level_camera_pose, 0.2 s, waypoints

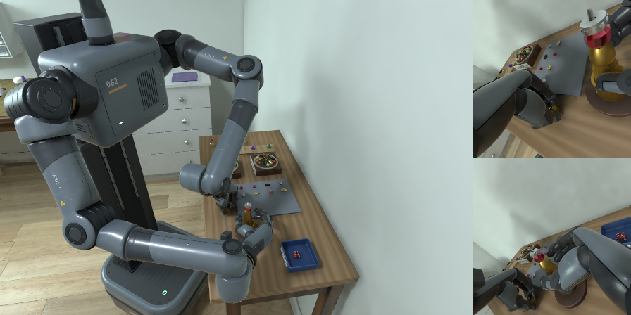R 34 604 530, -28 26 93, 96 0 29, 38, tips 17 19 124, 26 74 125, 6 74 125, -13 40 67. L -33 664 619, 0 100 -1, -62 0 -78, 7, tips 16 -33 124, 24 -58 125, 6 -56 125, -13 -40 66. Base. Camera 1441, 0 59 81, 100 0 0
R509651383472526593596500529038t500500500i500500500m500500500r500500500 L492666405500600499438500422007t500500500i500500500m500500500r500500500 B500500500

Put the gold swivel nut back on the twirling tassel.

Ri500501500r500500499 L492665405500600500438500422000t503479493i499508497m500508496r500500498
